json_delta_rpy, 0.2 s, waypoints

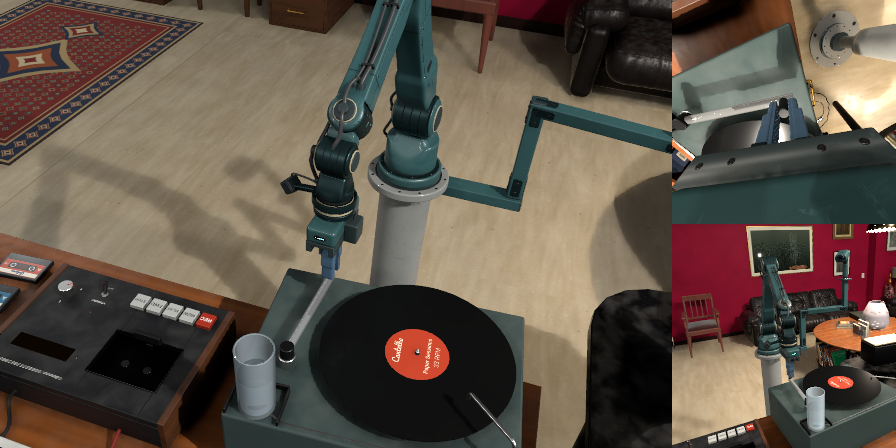R 406 -43 209, 0 0 -100, -100 5 0, 14. Camera 1144 178 925, -75 -22 -63, -32 95 5

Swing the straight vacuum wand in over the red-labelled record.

{"arm": {"position": {"x": 5.6, "y": 30.3, "z": 0.0}, "rotation": {"roll": 0.0, "pitch": 0.0, "yaw": -10.6}, "grip": 0.10}}
